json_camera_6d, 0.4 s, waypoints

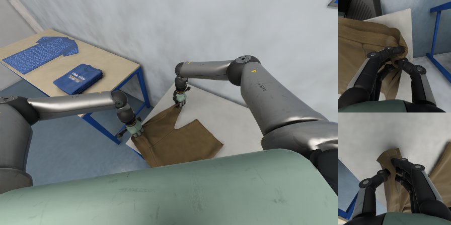R 71 -61 852, 0 53 85, 69 61 -38, 6, tips 0 -15 145, 23 1 146, 0 8 147, -23 3 146. L -200 127 722, 1 53 85, -68 -62 39, 0, tips 0 6 144, 23 7 141, 0 -11 148, -23 3 145. Base. Head -8 58. Camera 1570, 0 -53 -85
{"right": {"position": [0.071, -0.061, 0.852], "rotation": [0.721, -0.590, 0.363, 0.692, 0.613, -0.381], "gripper": 0.006, "thumb": [0.000, -0.015, 0.145], "index": [0.023, 0.001, 0.146], "middle": [0.000, 0.008, 0.147], "ring": [-0.023, 0.003, 0.146]}, "left": {"position": [-0.200, 0.127, 0.722], "rotation": [-0.730, 0.584, -0.356, -0.683, -0.619, 0.388], "gripper": 0.000, "thumb": [0.000, 0.006, 0.144], "index": [0.023, 0.007, 0.141], "middle": [0.000, -0.011, 0.148], "ring": [-0.023, 0.003, 0.145]}, "base": [0.000, 0.000, 0.000], "head": [-0.141, 1.012]}

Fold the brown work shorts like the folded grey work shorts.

{"right": {"position": [0.071, -0.061, 0.852], "rotation": [0.721, -0.589, 0.363, 0.693, 0.612, -0.381], "gripper": 0.000, "thumb": [0.000, 0.000, 0.137], "index": [0.023, 0.002, 0.143], "middle": [0.000, 0.004, 0.143], "ring": [-0.023, 0.003, 0.143]}, "left": {"position": [-0.202, 0.129, 0.722], "rotation": [-0.728, 0.583, -0.360, -0.685, -0.617, 0.387], "gripper": 0.000, "thumb": [0.000, -0.020, 0.127], "index": [0.023, 0.009, 0.139], "middle": [0.000, 0.010, 0.138], "ring": [-0.023, 0.016, 0.138]}, "base": [0.000, 0.000, 0.000], "head": [-0.141, 1.012]}
